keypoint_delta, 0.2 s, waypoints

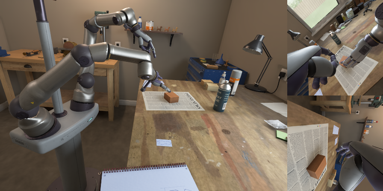R 148 347 905, 80 55 25, -32 4 95, 106, tips 17 -25 128, 30 128 130, 5 129 130, -19 129 126. L 13 177 1005, 0 100 0, -98 0 19, 0, tips 36 -86 104, 29 -124 133, 5 -28 84, -11 -25 77. Camera 1365, 3 41 91, 100 -6 0

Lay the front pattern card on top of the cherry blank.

R497468462475530479500516487t500499499i500500500m500500500r500500500 L500500500t500500500i500500499m500500500r500500500
